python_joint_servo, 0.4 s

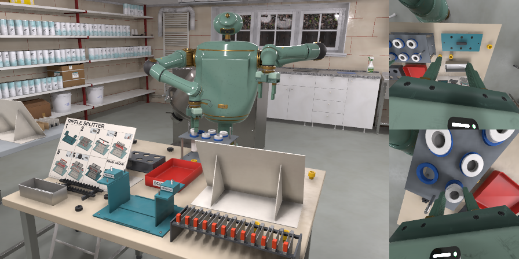R joints 85 30 -110 108 -126 83 -64, 379 -114 181, 0 0 -100, 85 53 0, 41. L joints 111 57 -104 119 134 -106 69, 381 251 375, 0 0 -100, 42 91 0, 58. Torso joints 514. Base. Camera 2051 271 663, -94 -22 -27, -23 97 1
right.servo_j([1.492, 0.527, -1.924, 1.888, -2.207, 1.442, -1.126])
right.gripper.move(0.041)
left.servo_j([1.935, 0.994, -1.813, 2.077, 2.337, -1.844, 1.203])
left.gripper.move(0.058)
torso.move(0.514)
base.move(0.000, 0.000, 0.000)

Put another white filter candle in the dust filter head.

right.servo_j([1.471, 0.521, -1.932, 1.869, -2.219, 1.425, -1.123])
right.gripper.move(0.035)
